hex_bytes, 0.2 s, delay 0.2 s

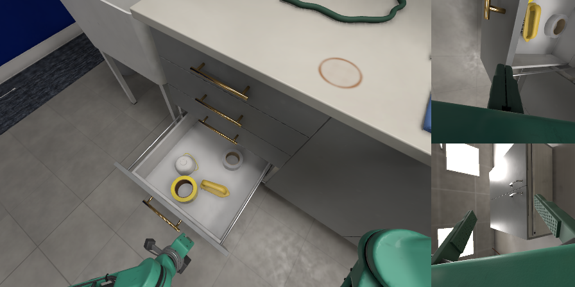R 421 128 -25, 68 -73 4, 61 60 51, 104. L -92 721 -20, 22 92 33, 60 -40 70, 0. Base. Head 26 64. Camera 1018, 0 90 44, 100 0 0

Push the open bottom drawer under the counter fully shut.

8008008008008008000007E17849B17FB804805FFF800800800800800
